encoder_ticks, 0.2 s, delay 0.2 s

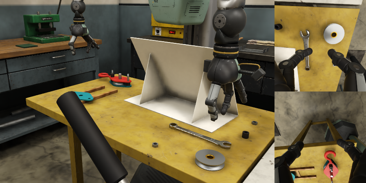R joints 109 55 -121 116 -72 3 -51, 461 -297 1003, 0 0 -100, -94 -33 0, 72, tips 0 -46 145, 23 103 129, 0 44 147, -23 102 129. L joints 120 91 -128 82 -82 1 -80, 368 661 988, 0 0 -100, 95 32 0, 33, tips 0 26 145, 23 -102 129, 0 -25 147, -23 -103 129. Torso joints 829. Base. Camera 864 1139 1263, -44 -84 -32, -89 46 0
3287,2672,673,3368,1233,2081,1472,72,0,-46,145,23,103,129,0,44,147,-23,102,129,3414,3083,595,2976,1111,2055,1135,33,0,26,145,23,-102,129,0,-25,147,-23,-103,129,829,0,0,2048

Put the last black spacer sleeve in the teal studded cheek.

3288,2673,672,3369,1233,2081,1472,72,0,-46,145,23,102,129,0,44,147,-23,103,130,3380,3141,594,3002,1151,2030,1109,33,0,26,145,23,-102,129,0,-25,147,-23,-104,129,829,0,0,2048
